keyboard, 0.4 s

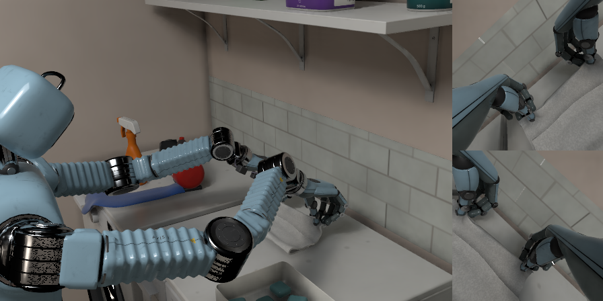R 206 641 1216, 0 100 -1, 79 1 61, 0, tips 16 77 127, 25 93 128, 7 95 128, -11 91 122, -27 93 106. L 116 641 1361, 0 100 0, -92 0 -40, 1, tips 16 -76 126, 25 -93 127, 7 -94 127, -11 -90 122, -27 -93 106. Camera 695, -2 34 94, 100 6 0

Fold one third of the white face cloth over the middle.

R> x1 L> x1
